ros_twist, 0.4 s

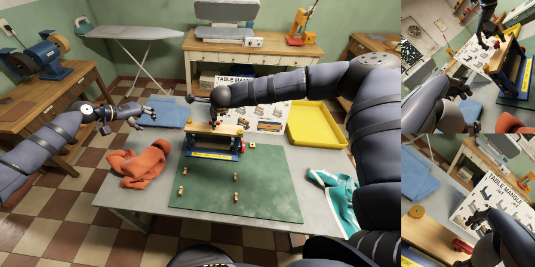R 606 -163 223, 0 0 -100, 95 -30 0, 70, tips 15 4 124, 23 89 126, 6 89 125, -10 40 66, -22 39 59. L 636 124 227, 18 -32 -93, -42 83 -37, 49, tips 15 -15 125, 24 -79 126, 6 -79 125, -10 -40 66, -21 -39 59. Base. Camera 127 -14 708, 64 -12 -76, -18 -98 0

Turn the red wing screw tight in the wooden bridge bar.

right_twist: {linear: {x: 0.045, y: 0.021, z: -0.004}, angular: {x: 0.00, y: 0.00, z: 0.00}}
right_gripper: {position: 0.070}
right_thumb: {thumb_x: 0.000, thumb_y: 0.000, thumb_z: 0.000}
right_index: {index_x: 0.000, index_y: 0.000, index_z: 0.000}
right_middle: {middle_x: 0.000, middle_y: 0.000, middle_z: 0.000}
right_ring: {ring_x: 0.000, ring_y: 0.000, ring_z: 0.000}
right_little: {little_x: 0.000, little_y: 0.000, little_z: 0.000}
left_twist: {linear: {x: 0.000, y: 0.000, z: 0.000}, angular: {x: 0.00, y: 0.00, z: 0.00}}
left_gripper: {position: 0.050}
left_thumb: {thumb_x: 0.000, thumb_y: 0.000, thumb_z: 0.000}
left_index: {index_x: 0.000, index_y: 0.000, index_z: 0.000}
left_middle: {middle_x: 0.000, middle_y: 0.000, middle_z: 0.000}
left_ring: {ring_x: 0.000, ring_y: 0.000, ring_z: 0.000}
left_little: {little_x: 0.000, little_y: 0.000, little_z: 0.000}
cmd_vel: {linear: {x: 0.000, y: 0.000}, angular: {z: 0.000}}
